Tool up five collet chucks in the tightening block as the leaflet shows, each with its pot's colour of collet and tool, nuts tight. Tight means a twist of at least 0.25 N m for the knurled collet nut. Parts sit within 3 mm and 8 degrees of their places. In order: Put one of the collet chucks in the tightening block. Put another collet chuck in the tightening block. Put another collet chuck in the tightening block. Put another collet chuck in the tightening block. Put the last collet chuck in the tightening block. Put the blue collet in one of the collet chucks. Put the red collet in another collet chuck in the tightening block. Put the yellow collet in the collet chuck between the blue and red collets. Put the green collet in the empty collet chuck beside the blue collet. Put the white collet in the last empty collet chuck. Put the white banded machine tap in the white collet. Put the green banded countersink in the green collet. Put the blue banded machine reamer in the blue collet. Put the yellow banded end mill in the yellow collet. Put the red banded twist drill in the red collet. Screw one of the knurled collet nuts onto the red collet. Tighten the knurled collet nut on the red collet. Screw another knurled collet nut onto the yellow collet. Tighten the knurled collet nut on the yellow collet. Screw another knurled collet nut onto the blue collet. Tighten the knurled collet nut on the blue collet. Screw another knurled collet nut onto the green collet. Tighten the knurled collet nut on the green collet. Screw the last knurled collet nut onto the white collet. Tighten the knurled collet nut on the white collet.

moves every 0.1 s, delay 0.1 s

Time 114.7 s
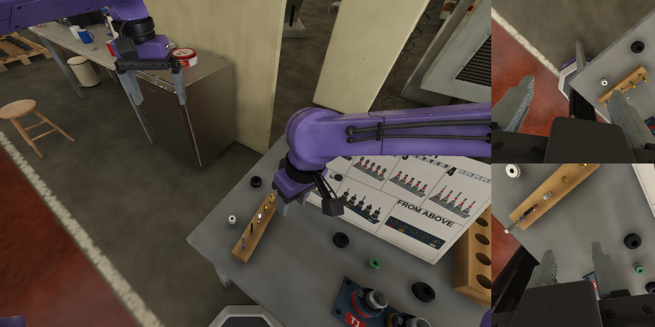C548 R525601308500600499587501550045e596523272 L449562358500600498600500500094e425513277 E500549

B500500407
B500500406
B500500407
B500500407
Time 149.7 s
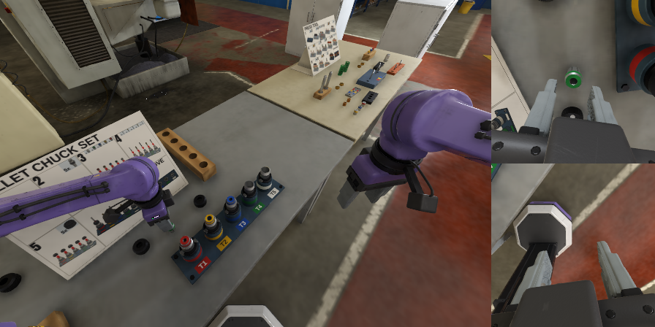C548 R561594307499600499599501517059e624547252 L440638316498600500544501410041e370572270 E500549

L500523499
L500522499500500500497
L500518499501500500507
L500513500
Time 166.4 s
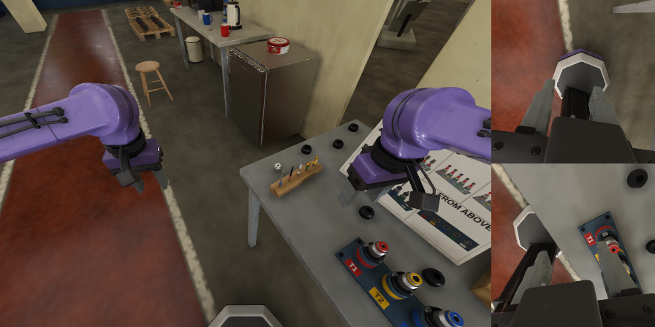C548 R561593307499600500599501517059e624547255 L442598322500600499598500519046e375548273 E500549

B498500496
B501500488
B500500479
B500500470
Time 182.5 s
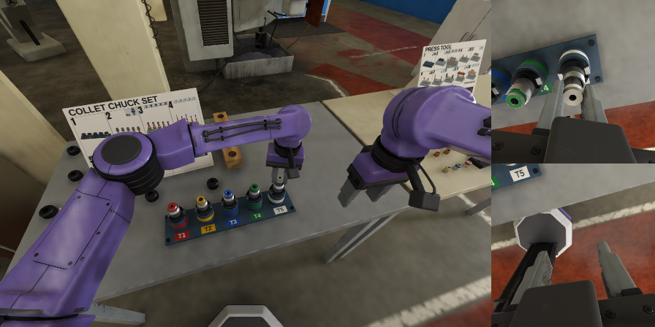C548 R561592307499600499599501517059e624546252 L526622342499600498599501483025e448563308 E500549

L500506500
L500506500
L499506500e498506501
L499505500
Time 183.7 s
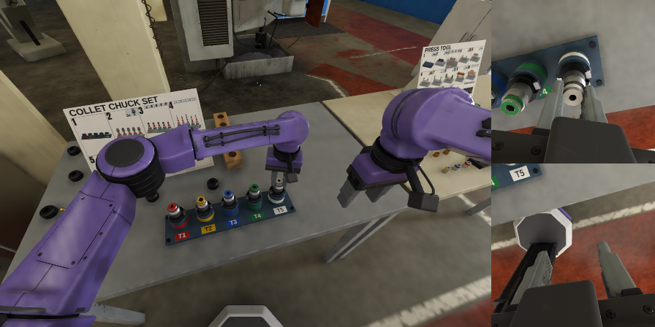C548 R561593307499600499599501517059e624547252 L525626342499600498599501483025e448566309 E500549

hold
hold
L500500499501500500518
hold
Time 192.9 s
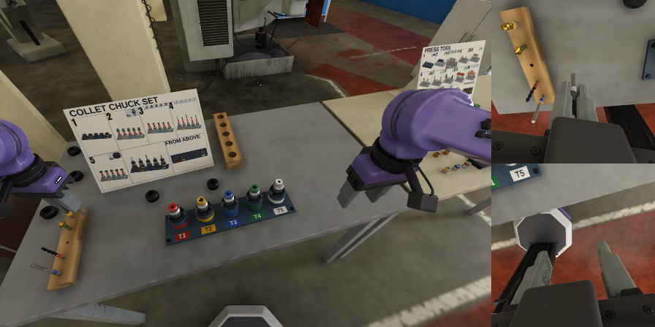C548 R561593307499600499599501517059e624547252 L393609315499600498600501498009e363574236 E500549

L562486520
L563488520
L564492518
L564495515
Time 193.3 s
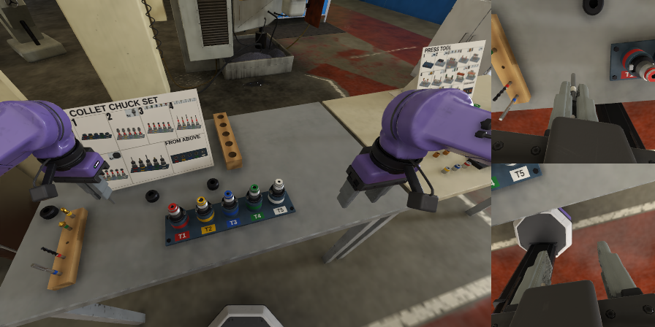C548 R561593307500600499599501517059e624547252 L409605320499600498600501498009e364569251 E500549

L564497514e518486549
L564497513e522486549
L565498513e526486550
L566498513e530485550
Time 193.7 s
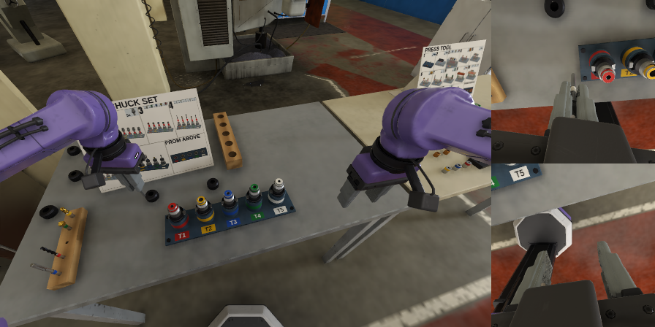C548 R561593307499600499599501517059e624547252 L429603324499600498600501498009e370564267 E500549

L567499514e535485550
L567499514e539486549
L568499514e543487547
L568499514e547488544
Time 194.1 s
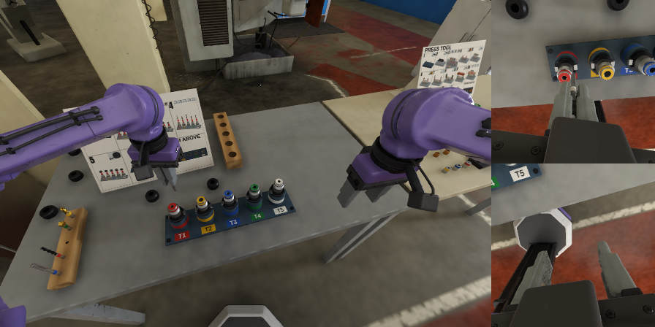C548 R561593307499600499599501517059e624547252 L452602328499600498600501498009e380559282 E500549

L568500513e550490541
L567501513e552492537
L566502513e554493533
L565502513e555495529
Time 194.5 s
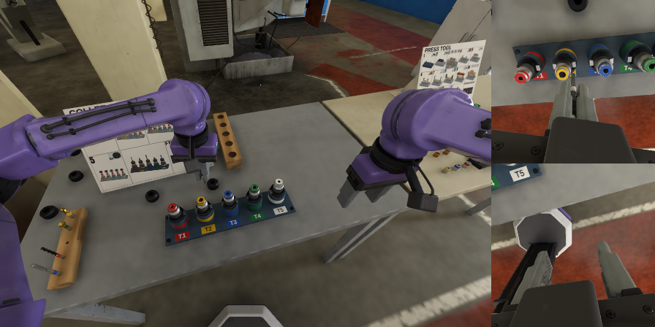C548 R561593307500600499599501517059e624547252 L473603332499600498600501498009e395555295 E500549

L564502513e557496525
L564501513e558497522
L563500513e559498518
L562498513e560499514
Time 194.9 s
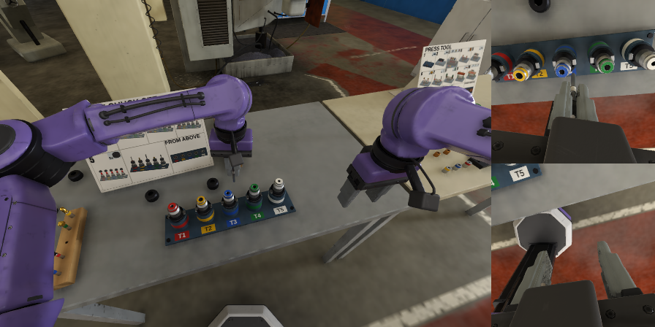C548 R561593307500600499599501517059e624546252 L493603335499600498600501498009e413553304 E500549

L558499513e558501510
L554500512e555502507
L549500511e551503504
L544500510e547503501
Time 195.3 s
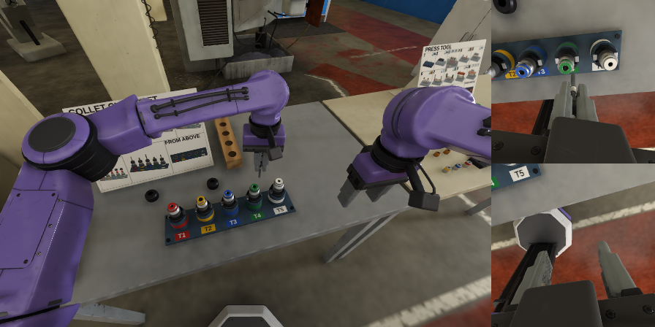C548 R561593307499600499599501517059e624546252 L511602339499600498600501498009e431553307 E500549

L537503509e540505499
L530508509e533507499
L520513507e522509500
L511516505e512510501
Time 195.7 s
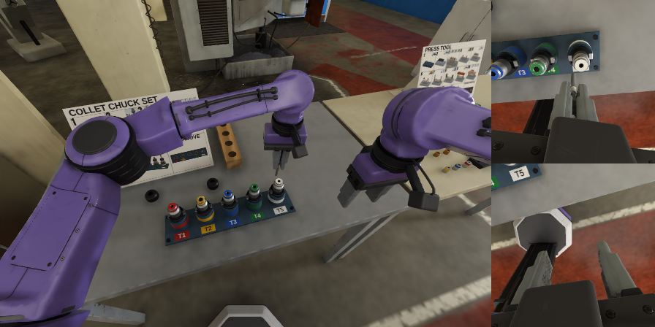C548 R561593307499600499599501517059e624546252 L522603341499600498600501498009e445554307 E500549

L504515503e504509502
L500512501
hold
hold
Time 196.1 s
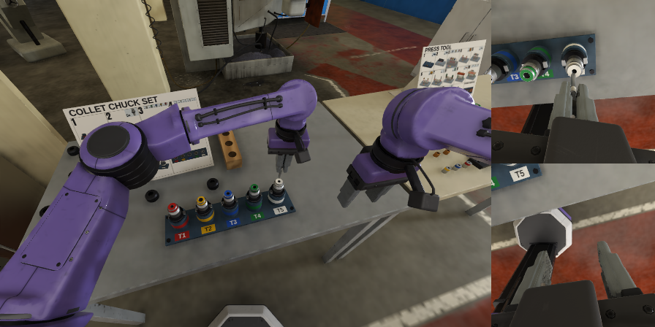C548 R561593307499600499599501517059e624547252 L525608342500600498600500498009e448557307 E500549

hold
hold
L500502501
L501504501
L501506501
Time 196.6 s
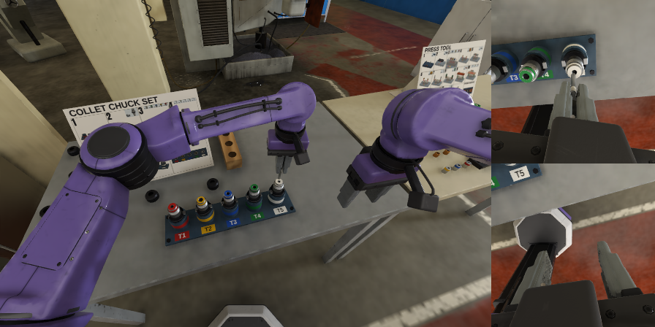C548 R561593307499600499599501517059e624547252 L525609342500600499600500498009e448558307 E500549

L502507501
L501508500
L501508500
hold
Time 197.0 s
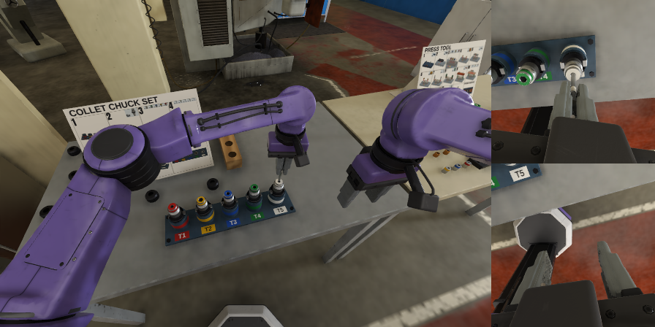C548 R561593307499600499599501517059e624547252 L525611342500600498600500498009e448559308 E500549

hold
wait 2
L499503500
L499505500
L499506500
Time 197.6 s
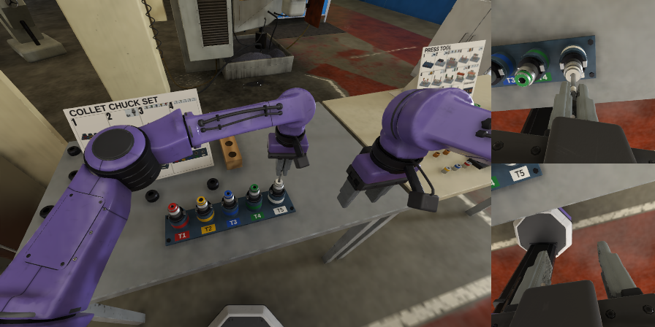C548 R561593307499600499599501517059e624547252 L526612342500600499600500498009e448559308 E500549

L499508500
L500500501500500500500
L500500500
hold
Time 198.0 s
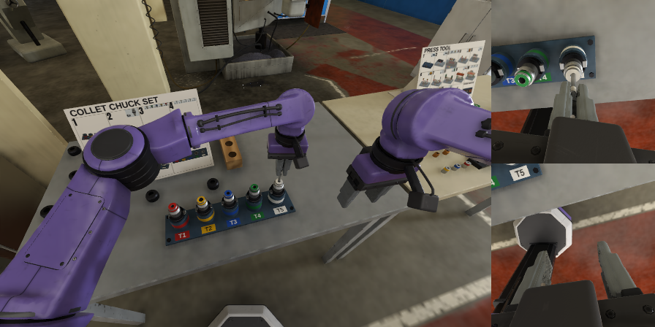C548 R561593307499600500599501517059e624547253 L526612342500600499600500498009e448559308 E500549

hold
hold
hold
L499500500499500501500
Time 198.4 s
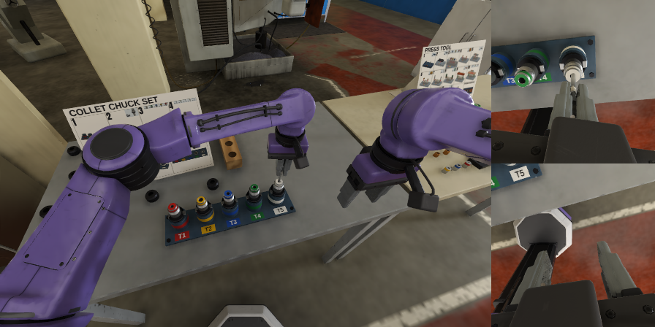C548 R561593307499600499599501517059e624547252 L526612342500600499600500498009e448559308 E500549

L499499500498500501500
L500499499
L500498498498500501500
L500499498
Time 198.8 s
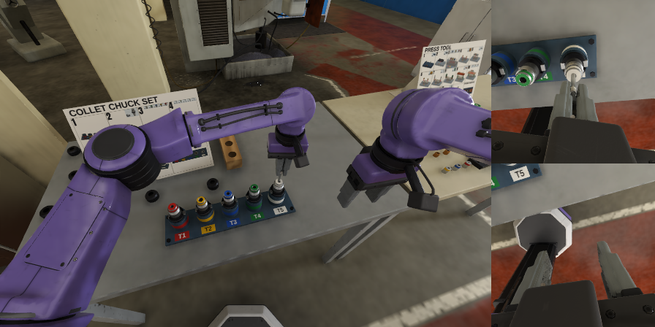C548 R561593307499600499599501517059e624547252 L525612342499600498600501497009e449559307 E500549

L500501499
L499503500
L500505500
L500506500
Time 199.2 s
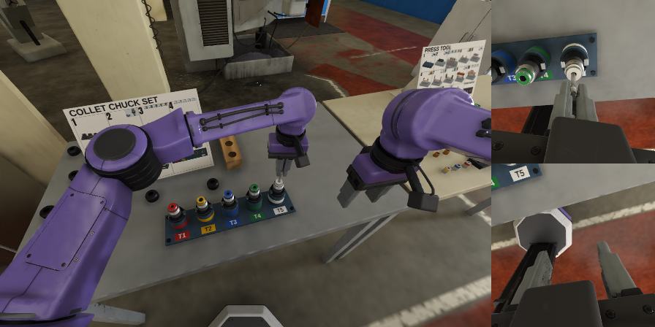C548 R561593307499600499599501517059e624547252 L525612342499600497600501498009e449559307 E500549

L500506500
L500506500
L499506500
L499507499
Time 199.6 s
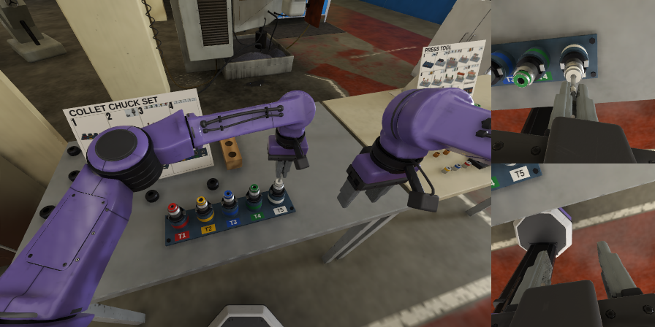C548 R561593307499600499599501517059e624547252 L526614342499600497600501498009e449559307 E500549

L499507499
L500507499
L500507500
L500507500
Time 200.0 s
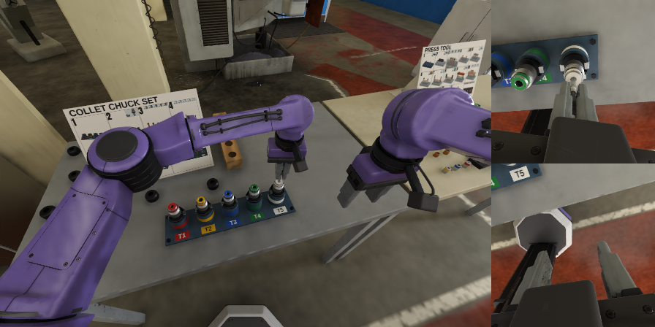C548 R561593307499600499599501517059e624547252 L525616341499600497600501498009e449560308 E500549

L499506500
L499506500e499507501
L499506500
L500507500
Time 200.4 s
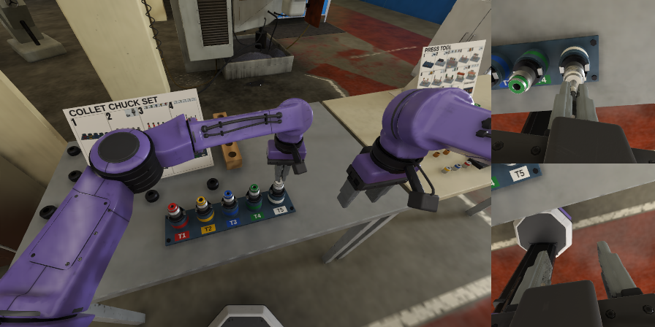C548 R561593307499600499599501517059e624546252 L525618342499600497600501498009e449561308 E500549

L500506500
L500506500
L499506500
L499506500
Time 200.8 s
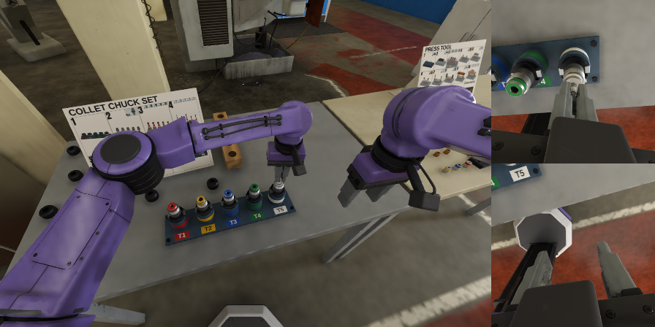C548 R561592307499600499599501517059e624546252 L525620342499600497600501498009e449562308 E500549

L499506500
L500508499
L500500500
hold
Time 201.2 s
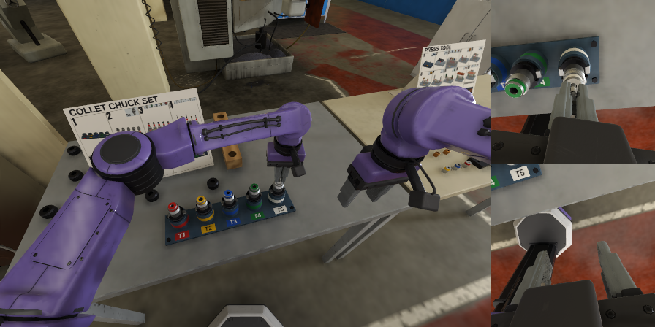C548 R561592307499600500599501517059e624546253 L525620342499600497600501498009e449563309 E500549

hold
hold
hold
hold
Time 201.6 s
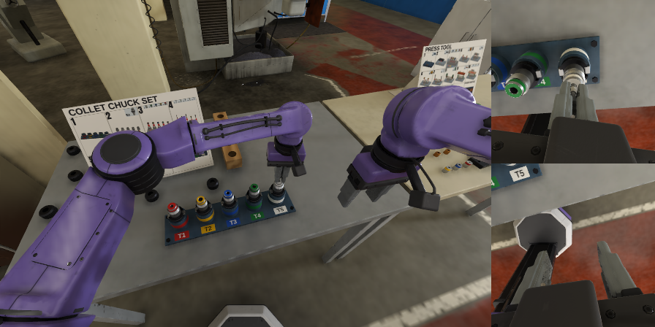C548 R561592307499600499599501517059e624546252 L525620342499600496600501498009e449562308 E500549

L500500500500500500526
hold
hold
hold
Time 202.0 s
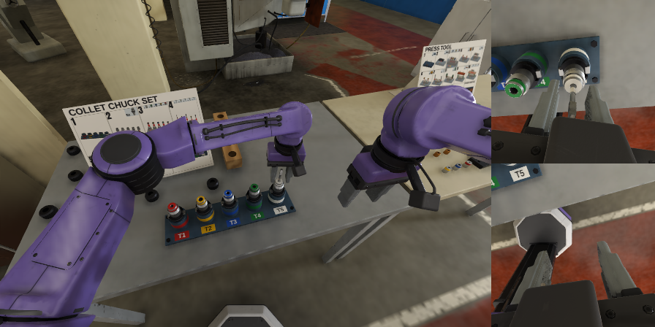C548 R561592307499600499599501517059e624546252 L525620342499600497600501498035e449562308 E500549

L499499499
L500494499
L500488500
L500478500501500500500
L498469499e497485497
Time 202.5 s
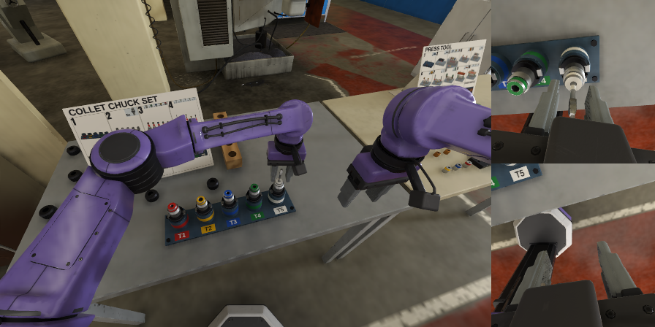C548 R561592307499600499599501517059e624546252 L525618341499600497600501498035e449561308 E500549

L491462498502500499500e489481498
L481461496e478480498
L464472494e460483500
L448485491e445489499
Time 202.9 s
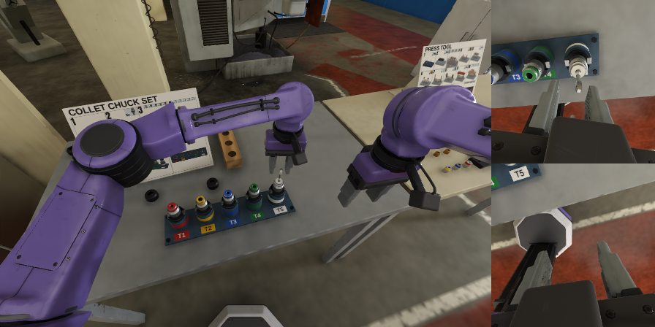C548 R561592307499600499599501517059e624546252 L523609341499600498600501498035e446556307 E500549

L437495489e435494497
L432500488e432498493
L431501487e433500489
L431502487e434502484
